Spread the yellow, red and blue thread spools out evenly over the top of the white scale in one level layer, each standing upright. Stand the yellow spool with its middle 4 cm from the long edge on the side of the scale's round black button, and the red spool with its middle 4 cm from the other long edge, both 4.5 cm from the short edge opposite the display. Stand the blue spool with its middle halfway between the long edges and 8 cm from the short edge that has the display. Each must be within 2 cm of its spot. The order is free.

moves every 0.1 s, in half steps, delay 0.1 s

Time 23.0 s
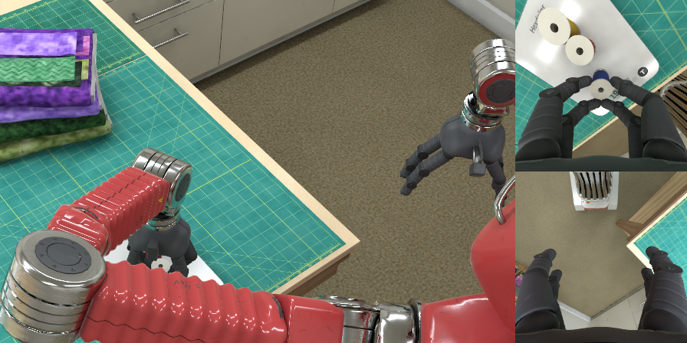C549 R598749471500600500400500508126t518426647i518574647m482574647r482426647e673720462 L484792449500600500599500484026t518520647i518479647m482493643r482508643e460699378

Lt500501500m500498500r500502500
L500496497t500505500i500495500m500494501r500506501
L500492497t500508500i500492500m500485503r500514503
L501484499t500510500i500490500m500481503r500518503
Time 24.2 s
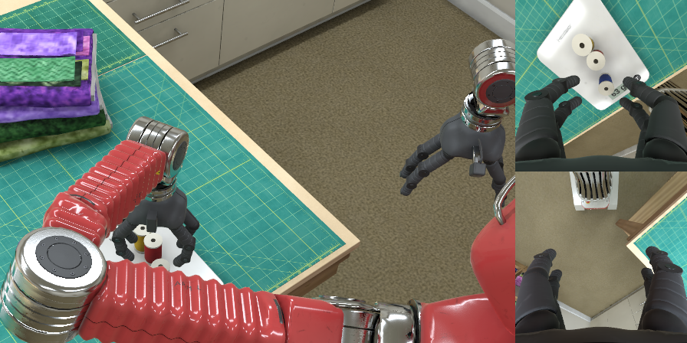C549 R598749470500600500400500508126t518426647i518574647m482574647r482426647e673720462 L482781456500600500600500497063t518539647i518461647m482461647r482539647e460699379

L475498561500468500500e484558549
L478500561500466500500
L478500561501468501500
L481504549501474501500
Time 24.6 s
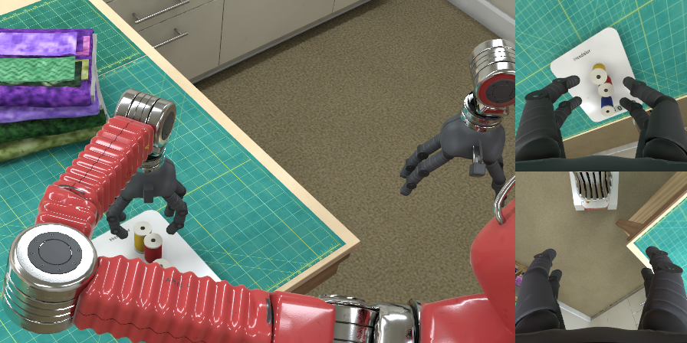C549 R598749471500600500400500508126t518426647i518574647m482574647r482426647e673720462 L477781470501600499598500522063t518539646i518461647m482461647r482539647e457711389

L485504534501482501500
L493502515500490500500
hold
hold
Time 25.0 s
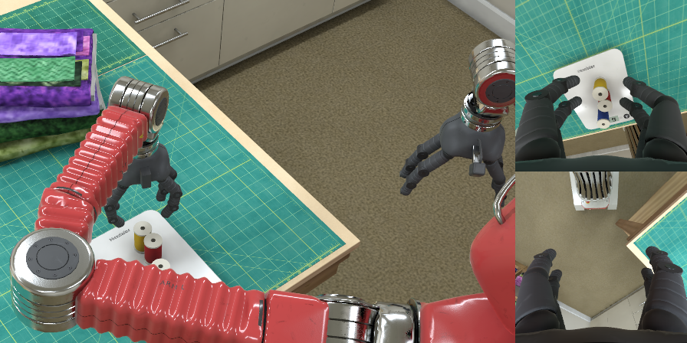C549 R598749471500600500400500508126t518426647i518574647m482574647r482426647e673720462 L474782476501600499594500533063t518539646i518461647m482461647r482539647e456722396

L499510496501492501500t500498500i500502500m500502500r500498500
L497526494501486501500t500495500i500505500m500505500r500495500
L497534494500490500500t500492500i500509500m500509500r500491500
L499534496t500490500i500511500m500511500r500489500
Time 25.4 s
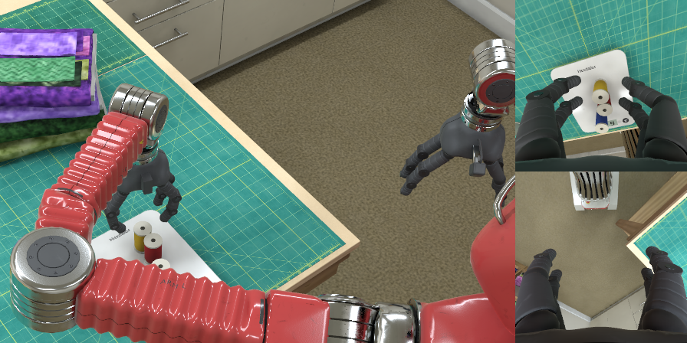C549 R598749471500600500400500508126t518426647i518574647m482574647r482426647e673720462 L474786475500600500592500539057t518536647i518464647m482464647r482536647e456721396

L500526497t500489500i500512500m500512500r500488500
L501516499t500489500i500512500m500512500r500488500
L500506500t500489500i500512500m500512500r500489500
Lt500497500i500505499m500505499r500495499
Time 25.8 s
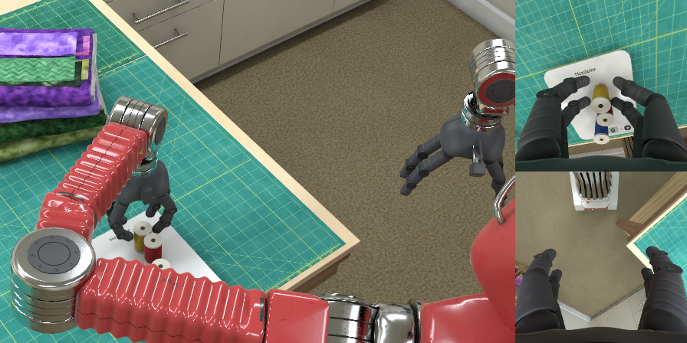C549 R598749471500600500400500508126t518426647i518574647m482574647r482426647e673720462 L474791475500600500592500539029t518523647i518477647m482477647r482522647e456721396

Lt500496498i500508497m500509497r500491497
Lt500493497i500512495m500515494r500485494
Lt500492497i500512495m500516494r500484494
Lr500484494
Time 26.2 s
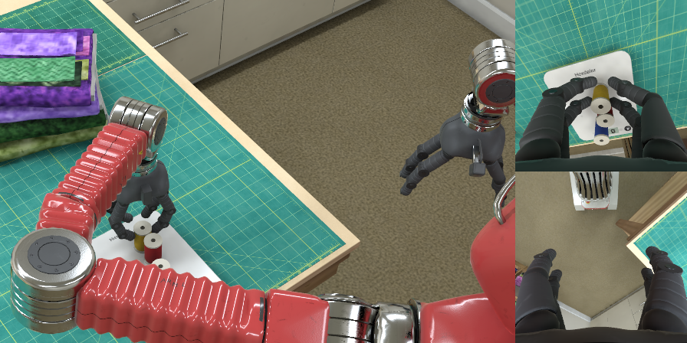C549 R598749471500600500400500508126t518426647i518574647m482574647r482426647e673720462 L474791475500600500592500539010t518515644i518489643m482479646r482521646e456721396

L499490499t500498499
L497480500i500501500
L499464501
L499456501
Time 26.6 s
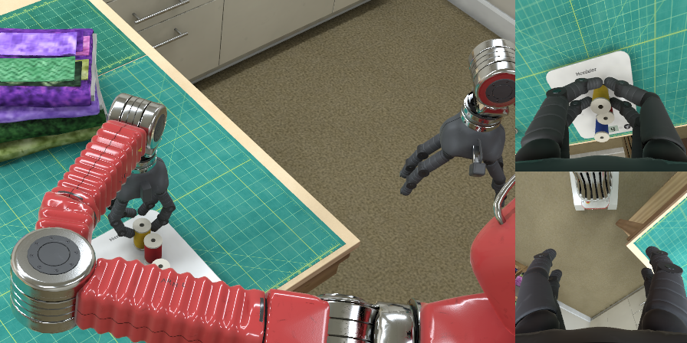C549 R598749471500600500400500508126t518426647i518574647m482574647r482426647e673720462 L473789476500600500592500539002t518511643i518494641m482479646r482520646e456721396

L499468499
L499486499
hold
hold
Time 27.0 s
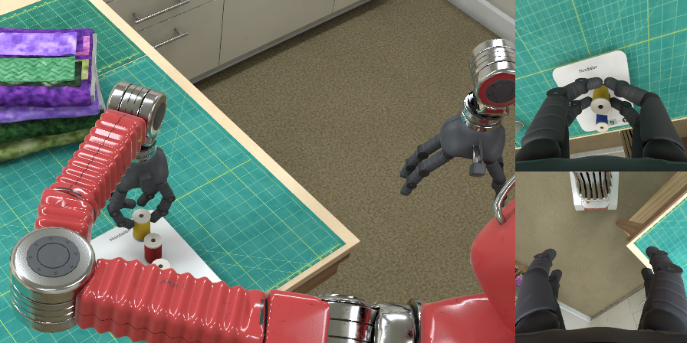C549 R598749471500600500400500508126t518426647i518574647m482574647r482426647e673720462 L473784476500600500592500539002t518511643i518494641m482479646r482520646e456720396

hold
hold
hold
hold
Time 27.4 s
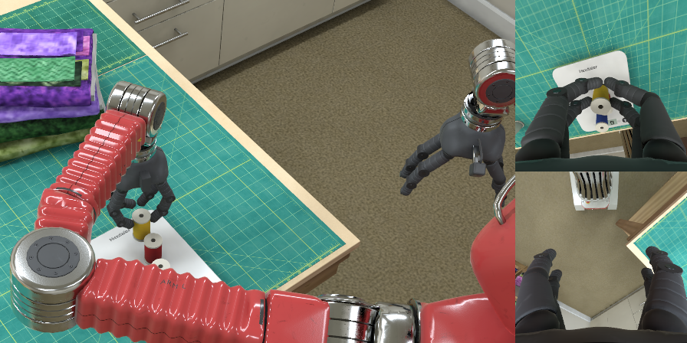C549 R598749471500600500400500508126t518426647i518574647m482574647r482426647e673720462 L473784476500600500592500539002t518511643i518494641m482479646r482520646e456721396

hold
L506498506
L510498516
L515502524
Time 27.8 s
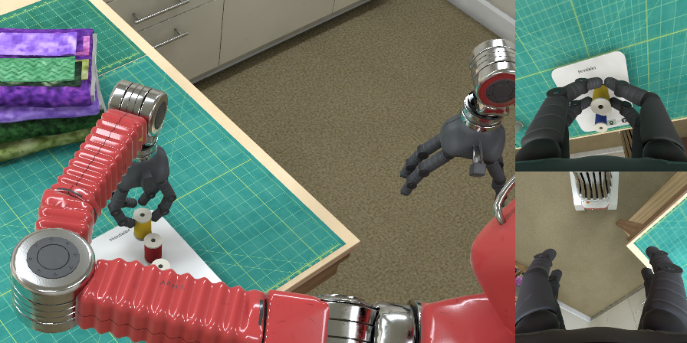C549 R598749470500600500400500508126t518426647i518574647m482574647r482426647e673720462 L474784477500600500592500539002t518511643i518494641m482479646r482520646e456722396

L519506531
L518512527
L513520519
L507524510
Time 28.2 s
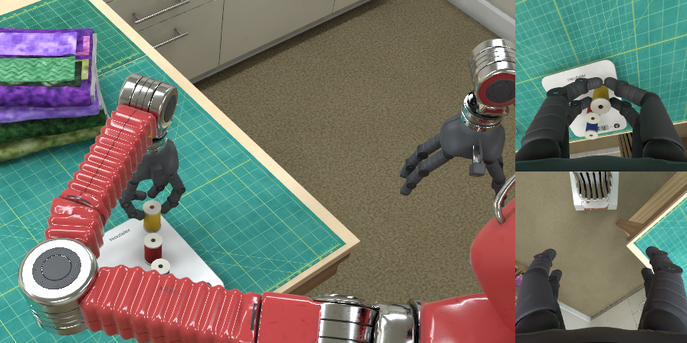C549 R598749471500600500400500508126t518426647i518574647m482574647r482426647e673720462 L478787483500600500592500539002t518511643i518494641m482479646r482520646e457737404

L501522501
L500516497
L501508499
L501504499
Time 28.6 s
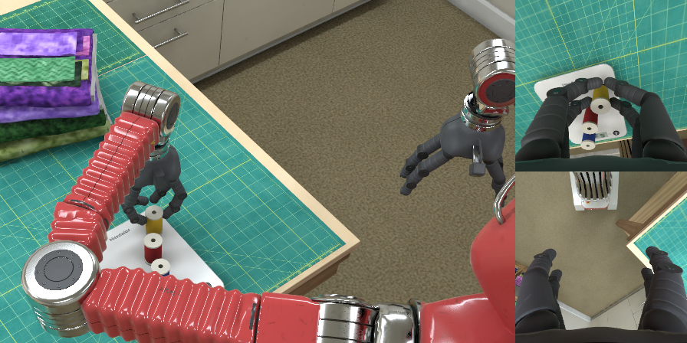C549 R598749471500600500400500508126t518426647i518574647m482574647r482426647e673720462 L478791484500600500592500539002t518511643i518494641m482479646r482520646e458738404

hold
hold
hold
hold
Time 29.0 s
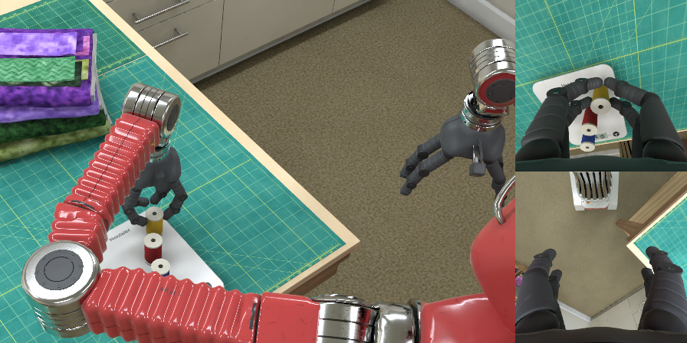C549 R598749471500600500400500508126t518426647i518574647m482574647r482426647e673720462 L478792484500600500592500539002t518511643i518494641m482480646r482520646e458738404

hold
hold
hold
hold
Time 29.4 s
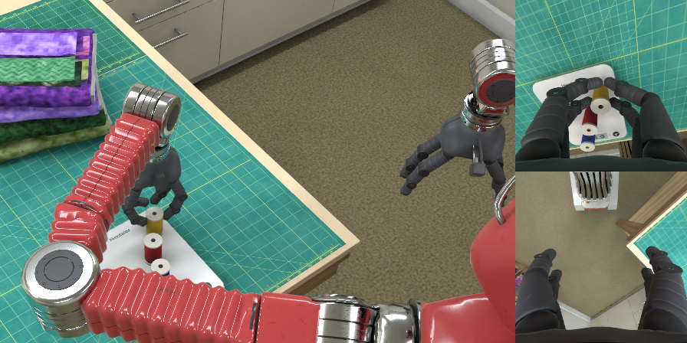C549 R598749471500600500400500508126t518426647i518574647m482574647r482426647e673720462 L478792484500600500592500539002t518511643i518494641m482480646r482520646e458738404

L499500499t500503501i500496501m500511496r500489496
Lt500510503i500486504m500501499r500499499
Lt500516503i500479505m500493500r500507500
Lt500514503i500481504m500491501r500509501
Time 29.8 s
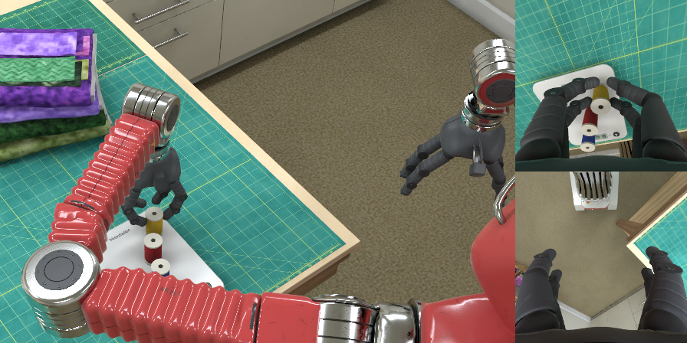C549 R598749471500600500400500508126t518426647i518574647m482574647r482426647e673720462 L478792484500600500592500539015t518518645i518487644m482479646r482522646e458738404

Lt500509501i500488502m500491501r500509501
L501494499m500495500r500505500
L501490499m500499500r500501500
L500484500
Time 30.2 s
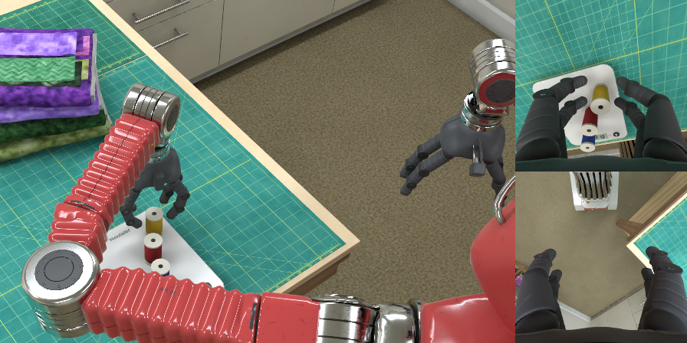C549 R598749471500600500400500508126t518426647i518574647m482574647r482426647e673720462 L478792484500600500592500539042t518529647i518471647m482470647r482530647e458738404

L500476500
L500464497
L500456494
L503460480
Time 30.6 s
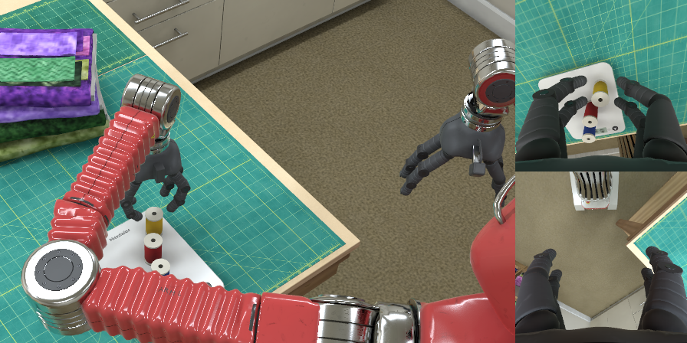C549 R598749471500600500400500508126t518426647i518574647m482574647r482426647e673720462 L478786483500600500592500539043t518530647i518471647m482471647r482530647e458738405

L506468463
L509480441e489394440
L511492425e497378428
L508500428e505394434
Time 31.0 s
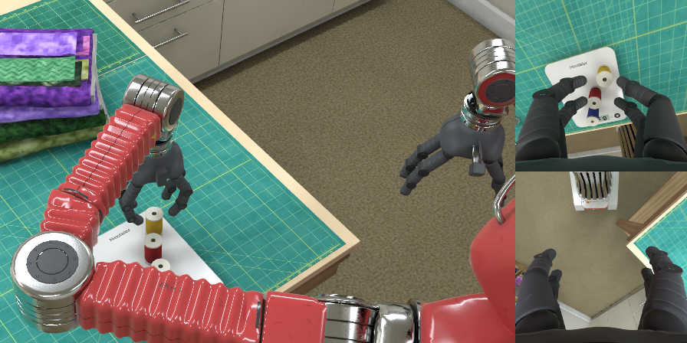C549 R598749471500600500400500508126t518426647i518574647m482574647r482426647e673720462 L479781474500600500592501539043t518530647i518471647m482471647r482530647e456725398

L506504446
L503504469
L502500487
hold
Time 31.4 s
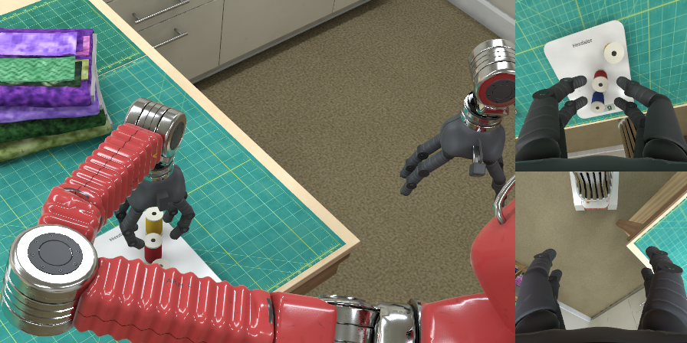C549 R598749471500600500400500508126t518426647i518574647m482574647r482426647e673720462 L481782465500600500592500539043t518530647i518471647m482471647r482530647e457709388

hold
L499512501t500499500i500501500m500501500r500499500
L497526503t500495500i500505500m500505500r500495500
L497536500t500492500i500508500m500508500r500492500
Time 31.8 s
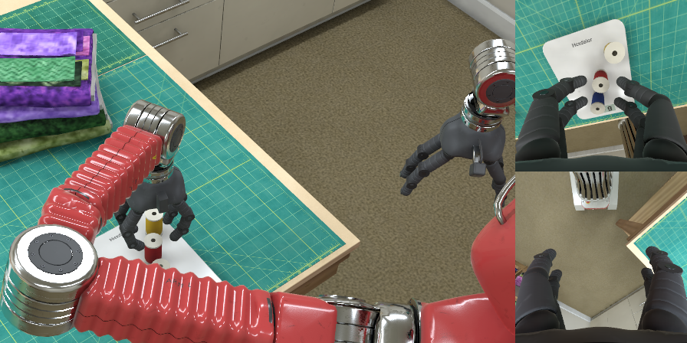C549 R598749471500600500400500508126t518426647i518574647m482574647r482426647e673720462 L480785465500600500592500539040t518528647i518472647m482472647r482528647e457710388

L499536499t500490500i500511500m500511500r500490500
L500528497t500489500i500512500m500511500r500489500
L501516499t500490500i500507500m500511500r500489500
L501506499t500496499i500506498m500506498r500494498
